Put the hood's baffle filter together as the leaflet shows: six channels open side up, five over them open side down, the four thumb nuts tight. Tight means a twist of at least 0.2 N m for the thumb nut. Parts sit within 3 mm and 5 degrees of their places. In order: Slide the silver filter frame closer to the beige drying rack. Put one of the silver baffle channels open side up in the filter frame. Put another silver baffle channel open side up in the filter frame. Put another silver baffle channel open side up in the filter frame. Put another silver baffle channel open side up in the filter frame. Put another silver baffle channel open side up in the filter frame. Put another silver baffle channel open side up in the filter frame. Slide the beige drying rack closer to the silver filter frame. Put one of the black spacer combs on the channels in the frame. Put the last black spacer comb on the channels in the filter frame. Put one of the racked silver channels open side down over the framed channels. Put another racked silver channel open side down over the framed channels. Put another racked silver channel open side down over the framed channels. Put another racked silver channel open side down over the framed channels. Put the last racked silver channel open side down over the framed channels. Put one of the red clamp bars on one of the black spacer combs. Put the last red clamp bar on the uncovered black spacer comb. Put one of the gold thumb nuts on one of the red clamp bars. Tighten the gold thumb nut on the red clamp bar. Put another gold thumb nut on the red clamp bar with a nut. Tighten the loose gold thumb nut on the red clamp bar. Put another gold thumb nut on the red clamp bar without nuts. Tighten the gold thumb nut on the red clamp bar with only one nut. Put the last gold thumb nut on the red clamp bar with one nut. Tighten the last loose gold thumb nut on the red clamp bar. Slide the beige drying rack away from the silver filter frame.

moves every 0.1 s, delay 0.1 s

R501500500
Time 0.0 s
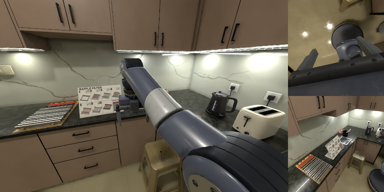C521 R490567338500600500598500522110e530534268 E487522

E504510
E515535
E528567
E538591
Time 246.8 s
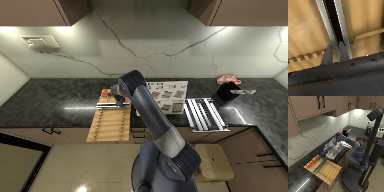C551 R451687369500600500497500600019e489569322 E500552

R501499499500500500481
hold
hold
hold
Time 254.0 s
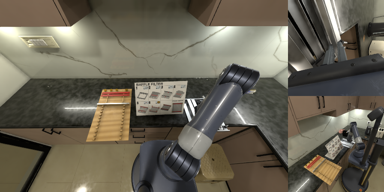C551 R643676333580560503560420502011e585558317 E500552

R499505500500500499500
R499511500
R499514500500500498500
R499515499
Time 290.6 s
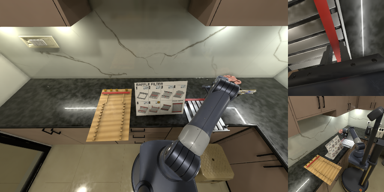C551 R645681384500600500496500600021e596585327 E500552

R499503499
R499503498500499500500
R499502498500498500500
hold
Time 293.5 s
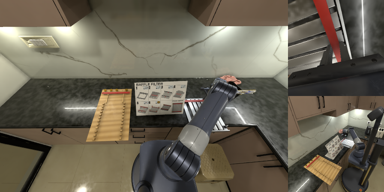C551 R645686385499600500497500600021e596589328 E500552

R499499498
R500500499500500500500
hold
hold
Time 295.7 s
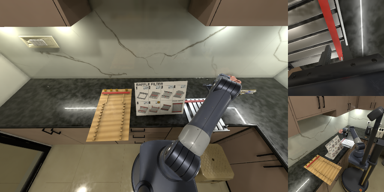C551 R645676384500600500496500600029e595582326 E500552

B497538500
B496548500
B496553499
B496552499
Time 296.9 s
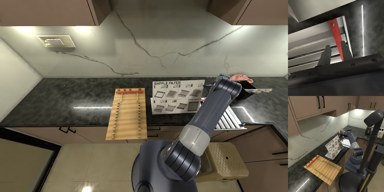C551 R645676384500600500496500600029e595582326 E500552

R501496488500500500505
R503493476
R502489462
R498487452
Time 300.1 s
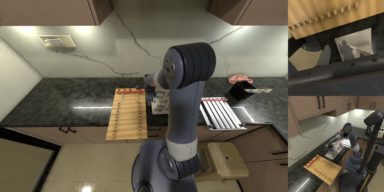C551 R508654358500600500496500600034e526534303 E500552

R461518532
R465521535
R471523539
R476524542
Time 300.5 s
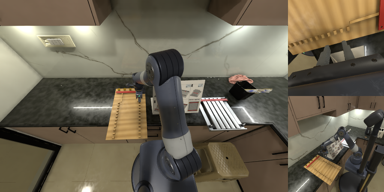C551 R490662372500600500496500600034e515545316 E500552

R483524544
R489526547501500500500
R495526548
R498525548
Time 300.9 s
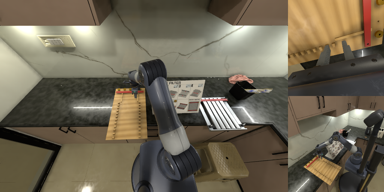C551 R482673391500600500496500600034e509562330 E500552

R501523547
R503521543
R504515532
R503509520
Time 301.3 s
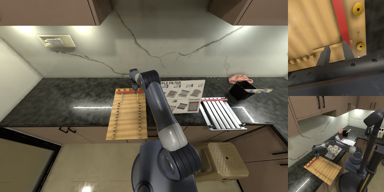C551 R481683411501600499496501600034e508584341 E500552

R501503509
hold
hold
hold
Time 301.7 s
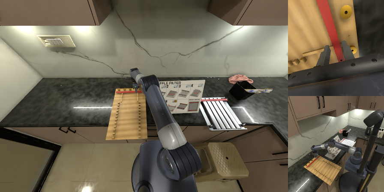C551 R481686416500600500496500600034e508592344 E500552

hold
hold
R503499500
hold
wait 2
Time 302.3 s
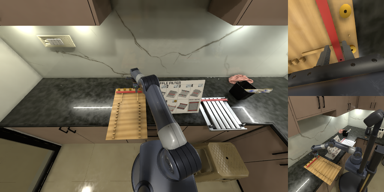C551 R482686416500600500496500600034e509592344 E500552

R496503498500501500500
R492508498
R493510498
R498509499
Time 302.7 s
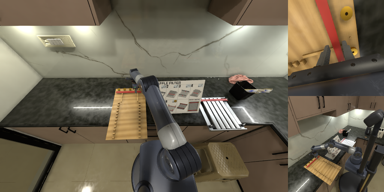C551 R480688416501600500497500600034e508594344 E500552

R500505499
hold
hold
R501499499500500500466
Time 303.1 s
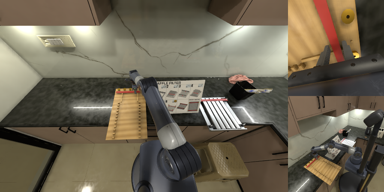C551 R479691416500600500497500600034e507596344 E500552

hold
hold
hold
hold
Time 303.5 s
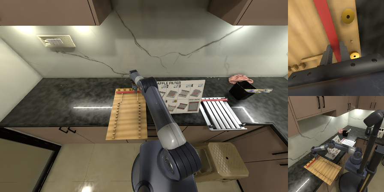C551 R479691416501600500497500600022e507596344 E500552

hold
R501497499
R501489499
R501479499
R501476499
R501480499
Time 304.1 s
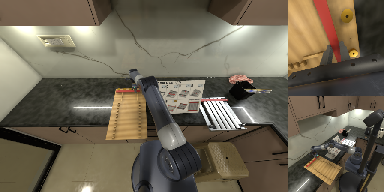C551 R479686416501600500497500600021e507593344 E500552

R500488499
R500496499500500501500
hold
hold
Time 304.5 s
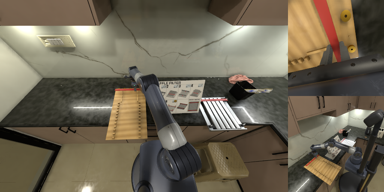C551 R479681416501600500497500600021e508590343 E500552

R501496489
R501493476
R501490462
R501488452
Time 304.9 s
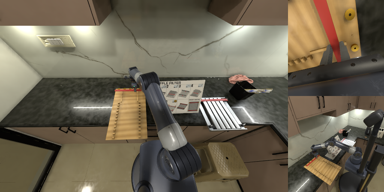C551 R479681413500600500497500600021e508583340 E500552

R501486447
R501486446
R503488447
R505489448
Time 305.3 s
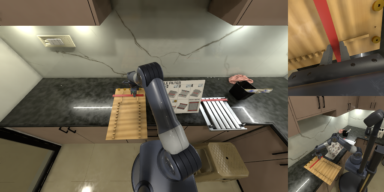C551 R479675389500600501497499600021e508563329 E500552

R508489448
R510488446
R516487448
R523488452
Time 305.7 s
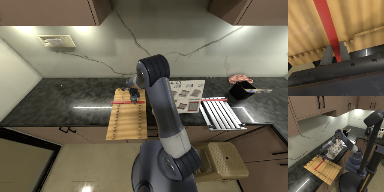C551 R481671369500600501497499600021e509549317 E500552

R533490459
R541493467
R548497476
R552499481
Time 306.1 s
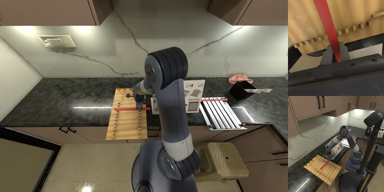C551 R495667349500600501497499600021e517538306 E500552

R554499485
R554499487
R554500491
R554500494
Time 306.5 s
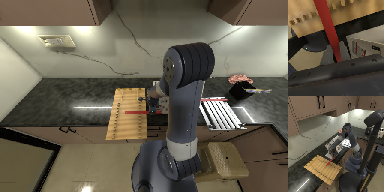C551 R518666342499600500497500600021e529534302 E500552

R553501496
R553501496
R555501496
R555500496500499499500
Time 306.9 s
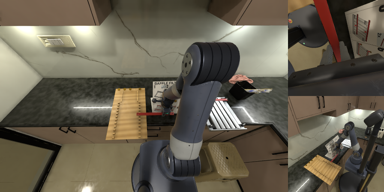C551 R538667340499600500497500600021e541532302 E500552

R555501497
R555502497
R556503496
R555502496
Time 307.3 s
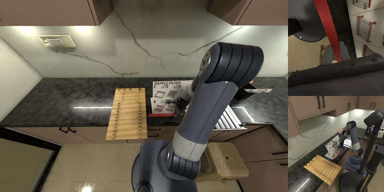C551 R564668338499600500496500600021e553533301 E500552

R554501496
R554501496
R555502497
R555502498
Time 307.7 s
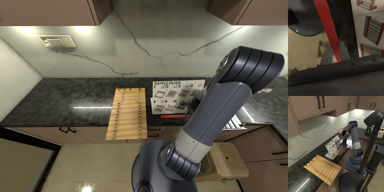C551 R588668336500600500496500600021e565536301 E500552

R556502498
R557502498
R556502497
R554502497
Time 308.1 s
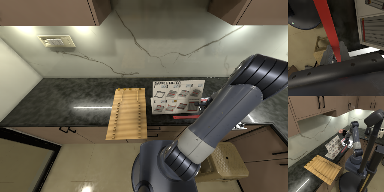C551 R612670334500600500496500600021e578541300 E500552

R553503498
R554504498
R553504496
R552504495
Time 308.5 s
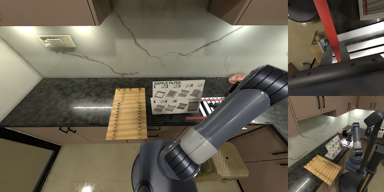C551 R636671333500600500496500600021e591550300 E500552

R552504495
R552504496
R552504497
R552505498
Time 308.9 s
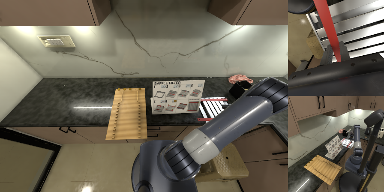C551 R659673332500600500496500600021e603561299 E500552

R551507498
R547508497
R535506497
R521503497
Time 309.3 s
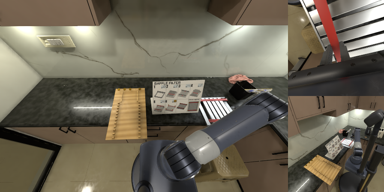C551 R681677331499600500496500600021e614578298 E500552

R509501499
hold
R499499500
hold
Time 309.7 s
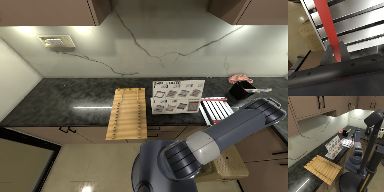C551 R687678330500600500496500600021e617584298 E500552

hold
hold
R498498500
R497498500
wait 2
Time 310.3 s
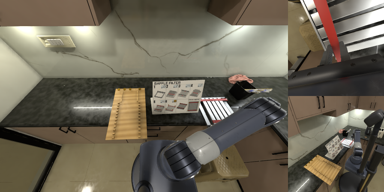C551 R687678330500600500496500600021e617583298 E500552

hold
R493502493
R489505487
R490507488
R494507494
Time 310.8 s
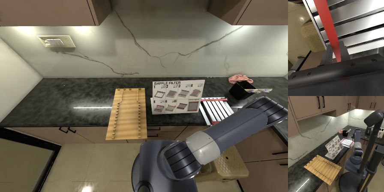C551 R684679327500600500496500600021e616581296 E500552

R497504497
hold
R499499499
R499499500
